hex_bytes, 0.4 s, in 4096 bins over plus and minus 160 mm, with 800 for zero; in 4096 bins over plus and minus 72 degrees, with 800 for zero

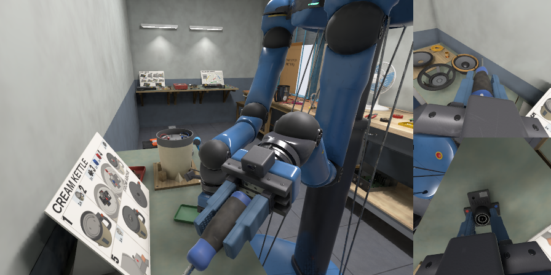R 22 449 491, 0 100 0, -47 0 -88, 31. L 15 191 199, -63 31 -71, -75 0 67, 33. Base. Camera 507, 0 35 94, 100 -1 0

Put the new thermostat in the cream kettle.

7FE800609800800800FFF9E1802768800800800FF1800800800
